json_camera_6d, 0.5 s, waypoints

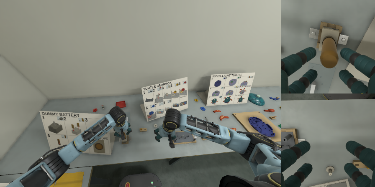R 140 265 572, 0 70 72, -100 6 -5, 48, tips 19 -32 131, 19 32 131, -19 32 131, -19 -32 131. L -118 262 639, 0 70 72, -96 21 -20, 32, tips 18 24 131, 19 -24 131, -19 -24 131, -19 25 131. Base. Camera 741, 0 -70 -72
{"right": {"position": [0.140, 0.265, 0.572], "rotation": [0.078, 0.713, -0.697, -0.997, 0.056, -0.055], "gripper": 0.048, "thumb": [0.019, -0.032, 0.131], "index": [0.019, 0.032, 0.131], "middle": [-0.019, 0.032, 0.131], "ring": [-0.019, -0.032, 0.131]}, "left": {"position": [-0.118, 0.262, 0.639], "rotation": [0.286, 0.688, -0.667, -0.958, 0.206, -0.199], "gripper": 0.032, "thumb": [0.018, 0.024, 0.131], "index": [0.019, -0.024, 0.131], "middle": [-0.019, -0.024, 0.131], "ring": [-0.019, 0.025, 0.131]}, "base": [0.000, 0.000, 0.000]}

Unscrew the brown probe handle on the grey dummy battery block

{"right": {"position": [0.141, 0.265, 0.572], "rotation": [0.078, 0.713, -0.696, -0.997, 0.056, -0.055], "gripper": 0.048, "thumb": [0.019, -0.033, 0.130], "index": [0.019, 0.032, 0.131], "middle": [-0.019, 0.032, 0.131], "ring": [-0.019, -0.032, 0.131]}, "left": {"position": [-0.099, 0.267, 0.635], "rotation": [-0.806, 0.425, -0.412, -0.592, -0.580, 0.560], "gripper": 0.032, "thumb": [0.018, 0.024, 0.131], "index": [0.019, -0.024, 0.131], "middle": [-0.019, -0.023, 0.131], "ring": [-0.019, 0.025, 0.131]}, "base": [0.000, 0.000, 0.000]}
